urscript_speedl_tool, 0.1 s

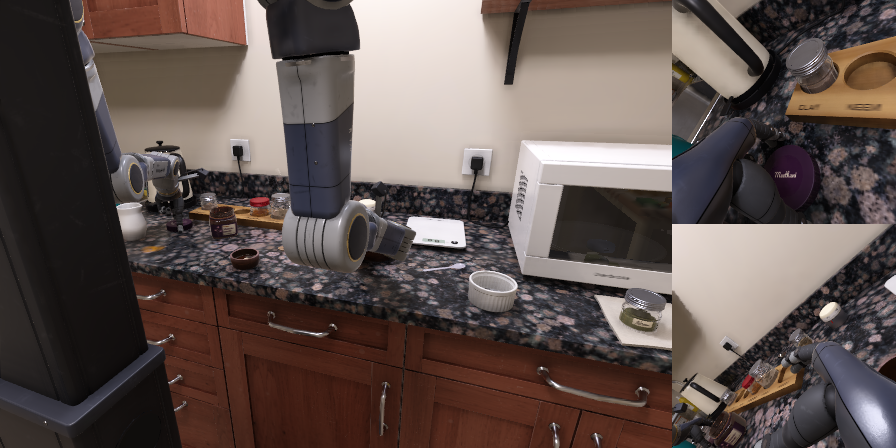R -20 291 872, -90 9 42, 42 0 91, 91, tips 15 -6 124, 24 100 125, 6 100 125, -10 40 66, -21 39 59. L -504 394 1087, 0 100 0, 42 0 -91, 96, tips 15 10 123, 24 -104 125, 6 -104 125, -10 -40 66, -21 -39 60. Base. Camera 409, 0 35 94, 100 1 0

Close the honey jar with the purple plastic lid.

speedl(in_tool([0.000, 0.000, 0.000, 0.00, 0.00, 0.00]), a=5) # right
rq_move(11) # right
set_thumb([0.000, 0.000, 0.000]) # right
set_index([0.000, 0.000, 0.000]) # right
set_middle([0.000, 0.000, 0.000]) # right
set_ring([0.000, 0.000, 0.000]) # right
set_little([0.000, 0.000, 0.000]) # right
speedl(in_tool([0.000, 0.000, 0.000, 0.00, 0.00, 0.00]), a=5) # left
rq_move(0) # left
set_thumb([0.000, 0.000, 0.000]) # left
set_index([0.000, 0.000, 0.000]) # left
set_middle([0.000, 0.000, 0.000]) # left
set_ring([0.000, 0.000, 0.000]) # left
set_little([0.000, 0.000, 0.000]) # left
set_base([0.000, 0.000, 0.00])
